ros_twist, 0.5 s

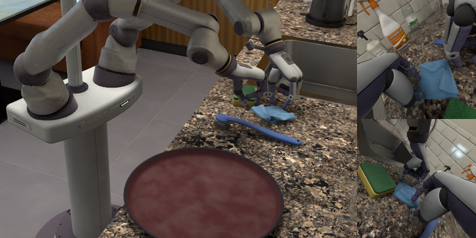R 652 55 57, 22 13 -97, 56 80 23, 1, tips 17 34 137, 24 68 138, 5 36 98, -11 30 88. L 688 170 24, 0 -14 -99, -99 13 -2, 12, tips 17 -27 137, 25 -75 138, 5 -36 99, -11 -31 89. Camera 1149 -1034 694, -49 71 -51, 81 59 4

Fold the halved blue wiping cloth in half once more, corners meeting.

right_twist: {linear: {x: 0.000, y: 0.000, z: 0.000}, angular: {x: 0.00, y: 0.00, z: 0.00}}
right_gripper: {position: 0.002}
right_thumb: {thumb_x: 0.000, thumb_y: 0.000, thumb_z: 0.000}
right_index: {index_x: 0.000, index_y: 0.000, index_z: 0.000}
right_middle: {middle_x: 0.000, middle_y: 0.000, middle_z: 0.000}
right_ring: {ring_x: 0.000, ring_y: 0.000, ring_z: 0.000}
left_twist: {linear: {x: -0.001, y: 0.000, z: -0.016}, angular: {x: -0.01, y: -0.02, z: 0.04}}
left_gripper: {position: 0.012}
left_thumb: {thumb_x: 0.000, thumb_y: 0.000, thumb_z: 0.000}
left_index: {index_x: -0.001, index_y: 0.007, index_z: 0.000}
left_middle: {middle_x: 0.000, middle_y: 0.000, middle_z: 0.000}
left_ring: {ring_x: 0.000, ring_y: 0.000, ring_z: 0.000}
